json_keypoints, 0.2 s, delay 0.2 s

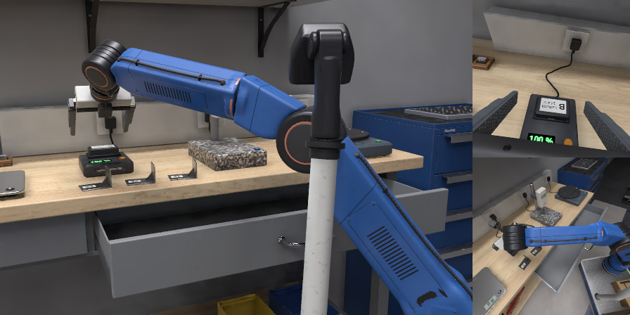R 423 902 1019, 55 55 -63, 70 -71 0, 128. Camera -622 91 1214, 91 36 -21, 36 -93 -1
{"arm": {"points": [356.6, 836.2, 1094.8, 370.5, 954.5, 1019.4, 474.5, 849.2, 1018.7]}}

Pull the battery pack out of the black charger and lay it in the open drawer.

{"arm": {"points": [366.2, 839.4, 1081.4, 380.1, 957.7, 1005.9, 484.1, 852.4, 1005.3]}}
